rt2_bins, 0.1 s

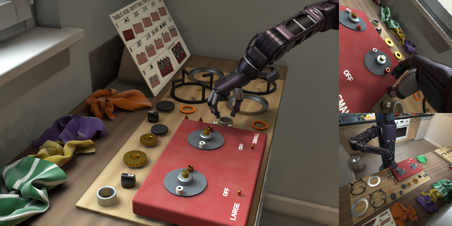R 505 -60 106, 0 0 -100, 85 52 0, 26, tips 13 20 104, 20 59 105, 6 59 105, -8 34 55, -18 33 50. Base. Camera 201 756 586, 44 -76 -49, -87 -50 0

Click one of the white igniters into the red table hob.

0 128 117 121 128 128 128 172 128 128 128 128 128 128 128 128 128 128 128 128 128 128 128 128 128 128
